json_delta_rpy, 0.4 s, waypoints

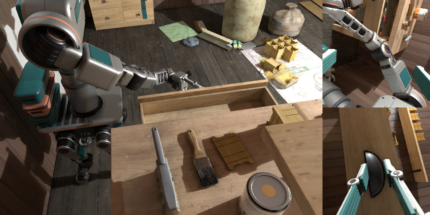R 657 -232 46, 52 -84 19, 1 22 97, 32. L 441 110 333, 0 -85 -53, 0 -53 85, 144. Camera 365 -1098 884, 7 69 -72, 99 -15 -4

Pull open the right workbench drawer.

{"right": {"position": {"x": -1.0, "y": 16.6, "z": -1.0}, "rotation": {"roll": 1.6, "pitch": -0.2, "yaw": 0.6}, "grip": 0.00}, "left": {"position": {"x": 0.0, "y": 0.1, "z": -0.3}}}
